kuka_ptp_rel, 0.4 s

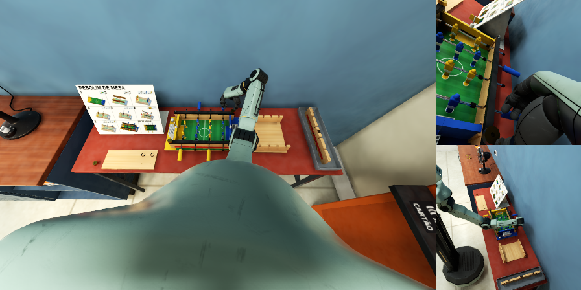R joints 7 44 60 37 -97 -78, 737 46 110, 1 0 -100, 21 98 0, 42, tips 16 24 149, 31 86 150, 8 85 150, -13 48 79. Torso joints 666. Base. Head 10 62. Camera 95 11 807, 46 8 -88, 17 -99 0

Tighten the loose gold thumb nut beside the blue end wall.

PTP_REL {A1 0.43, A2 -1.50, A3 2.62, A4 0.11, A5 -1.18, A6 0.37}
GRIP(30.5)
SET_thumb({thumb_x 2.4, thumb_y 2.3, thumb_z -0.2})
